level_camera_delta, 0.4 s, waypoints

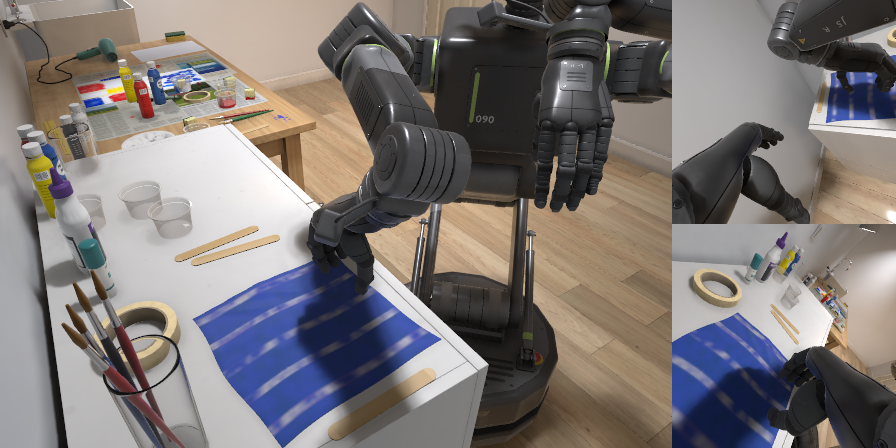R -5 408 467, 4 100 4, -69 0 73, 46, tips 15 17 124, 21 78 125, 4 77 125, -12 78 122, -27 80 109. L 248 304 526, 0 100 0, 24 0 97, 96, tips 15 12 123, 21 -106 124, 4 -106 125, -13 -107 122, -28 -104 102. Camera 482, -2 58 82, 100 4 0

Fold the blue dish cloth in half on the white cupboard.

R504540495499525500501t500500500i500500500m500500500r500501500l500500500 L500501500
